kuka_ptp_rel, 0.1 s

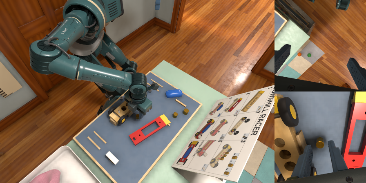R joints 1 103 -21 106 -83 68 -48, 345 -494 70, 0 0 -100, 87 -50 0, 31. L joints 110 10 -72 94 -68 109 -89, 352 -15 332, 0 0 -100, 0 100 0, 110. Torso joints 330. Base. Camera 420 -870 758, -12 58 -81, 98 20 0

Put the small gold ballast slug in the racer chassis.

R: PTP_REL {A1 -0.41, A2 -0.53, A3 0.00, A4 0.09, A5 -0.72, A6 -0.30, A7 0.36}
L: PTP_REL {A1 0.00, A2 0.05, A3 0.02, A4 0.06, A5 0.01, A6 -0.01, A7 0.02}
